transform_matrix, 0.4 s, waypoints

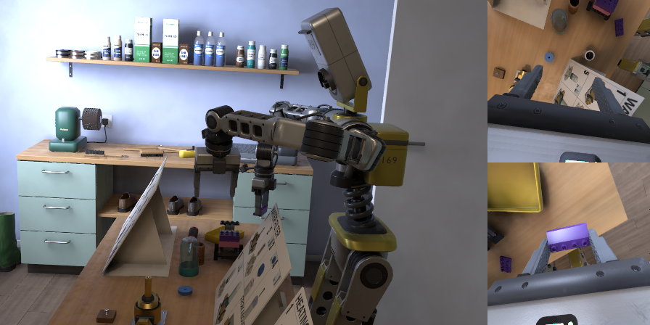R 263 -234 101, 0 0 -100, -41 -91 0, 62. L 439 217 292, 3 -24 -97, -99 -14 0, 84. Base. Camera 461 1596 706, -7 -97 -23, -100 5 6
right matrix: 0.912 -0.410 -0.001 0.263 -0.410 -0.912 -0.003 -0.234 0.000 0.004 -1.000 0.101; gripper: 0.062
left matrix: 0.134 -0.991 0.030 0.439 -0.961 -0.137 -0.239 0.217 0.241 0.003 -0.970 0.292; gripper: 0.084
base: 0.000 0.000 0.000

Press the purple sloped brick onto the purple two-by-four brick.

right matrix: 0.999 0.053 0.001 0.285 0.053 -0.999 -0.004 -0.194 0.001 0.004 -1.000 0.139; gripper: 0.052
left matrix: 0.134 -0.991 0.030 0.439 -0.961 -0.137 -0.239 0.217 0.241 0.004 -0.971 0.292
